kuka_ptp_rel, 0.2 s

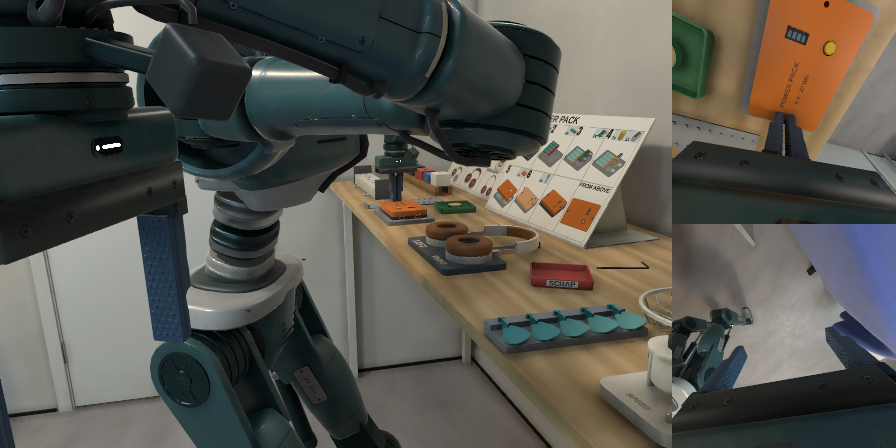R joints 88 18 73 113 85 107 48, 164 -571 1075, 0 0 -100, 0 -100 0, 110. L joints 71 119 -105 75 108 -63 -109, 80 726 895, 0 0 -100, -86 -51 0, 5. Torso joints 421. Base. Camera 340 -756 1200, -28 93 -24, 96 28 -4

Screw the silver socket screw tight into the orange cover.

L: PTP_REL {A1 0.04, A2 0.00, A3 -0.01, A4 0.00, A5 -0.04, A6 -0.03, A7 -0.55}
L: GRIP(4.7)
